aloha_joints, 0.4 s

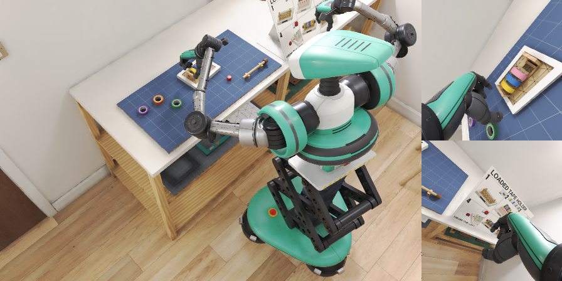R joints 94 70 -35 132 -104 112 -136, 434 -279 1032, 0 -21 -98, 100 0 1, 28, tips 15 17 125, 15 76 125, 6 44 74, -10 40 66, -21 39 59. L joints 81 43 -48 99 36 -104 38, 621 273 892, -11 28 -95, -98 -21 5, 40, tips 15 -9 124, 15 -84 126, 6 -43 74, -10 -40 66, -21 -39 60. Torso joints 131. Base. Camera -451 776 2105, 49 -27 -83, -51 -86 -2
[1.419, 0.751, -0.845, 1.721, 0.623, -1.814, 0.658, 0.41, 0.015, -0.009, 0.124, 0.015, -0.084, 0.126, 0.006, -0.043, 0.074, -0.010, -0.040, 0.066, -0.021, -0.039, 0.060, 1.640, 1.227, -0.619, 2.304, -1.808, 1.955, -2.371, 0.29, 0.015, 0.017, 0.125, 0.015, 0.076, 0.125, 0.006, 0.044, 0.074, -0.010, 0.040, 0.066, -0.021, 0.039, 0.059, 0.131, 0.000, 0.000, 0.000]

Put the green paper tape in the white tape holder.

[1.175, 1.006, -0.579, 1.839, 0.927, -1.558, 0.664, 0.41, 0.015, -0.009, 0.124, 0.015, -0.084, 0.126, 0.006, -0.043, 0.073, -0.010, -0.040, 0.066, -0.021, -0.039, 0.060, 1.641, 1.226, -0.620, 2.304, -1.809, 1.956, -2.371, 0.29, 0.015, 0.017, 0.125, 0.015, 0.076, 0.125, 0.006, 0.044, 0.073, -0.010, 0.040, 0.065, -0.021, 0.039, 0.059, 0.131, 0.000, 0.000, 0.000]
